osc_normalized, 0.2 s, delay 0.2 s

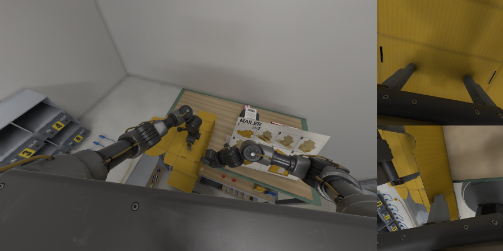R 368 -50 81, 15 54 -83, -21 -80 -56, 0. L 506 27 24, 0 0 -100, 97 -26 0, 109. Base. Head 7 56. Camera 119 8 789, 56 7 -83, 12 -99 0

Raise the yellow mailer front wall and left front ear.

[0.006, 0.032, -0.006, 0.000, 0.000, 0.000, 1.00, 0.000, 0.000, 0.000, 0.000, 0.000, 0.000, -1.00, 0.000, 0.000, 0.000, 0.000, 0.000]
